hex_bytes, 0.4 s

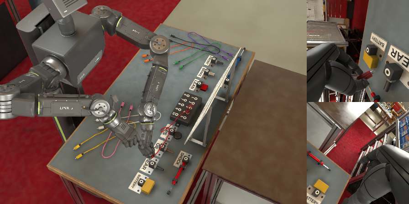R -117 1054 660, 0 100 0, 89 0 -46, 61, tips 13 -11 103, 13 89 104, 5 37 63, -9 34 56, -18 32 50. L -45 1290 738, 48 78 -41, 61 4 79, 2, tips 13 -30 104, 13 -51 105, 6 -37 56, -8 -35 50, -18 -34 45. Base. Camera 1381, -2 78 63, 100 3 0

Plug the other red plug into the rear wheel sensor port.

8008008008008008003F480080080080080080080080080080080080080080080083A7ED812960551982FF57F37F97F6800800800800800800800800800800800800800800800
